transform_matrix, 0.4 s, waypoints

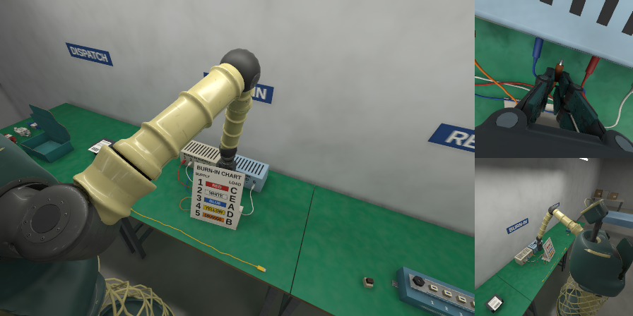R 683 -440 70, 1 1 -100, -31 -95 -1, 11. Base. Camera -126 -536 945, 76 4 -65, 10 -99 5
matrix: 0.950 -0.314 0.005 0.683 -0.314 -0.949 0.007 -0.440 0.003 -0.008 -1.000 0.070; gripper: 0.011
base: 0.000 0.000 0.000

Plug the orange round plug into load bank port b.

matrix: 0.949 -0.314 0.004 0.680 -0.314 -0.949 0.004 -0.447 0.003 -0.005 -1.000 0.066; gripper: 0.000
